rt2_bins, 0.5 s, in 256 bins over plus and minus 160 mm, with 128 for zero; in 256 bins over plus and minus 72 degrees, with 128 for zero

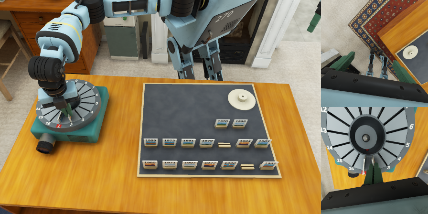R 143 -796 131, 0 -1 -100, 27 96 -1, 2. L 407 145 284, 0 0 -100, 0 -100 0, 110. Base. Camera 736 -804 818, -50 34 -80, 56 83 0

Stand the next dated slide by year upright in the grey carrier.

0 128 128 125 128 128 128 254 128 128 128 128 128 128 0 128 128 128
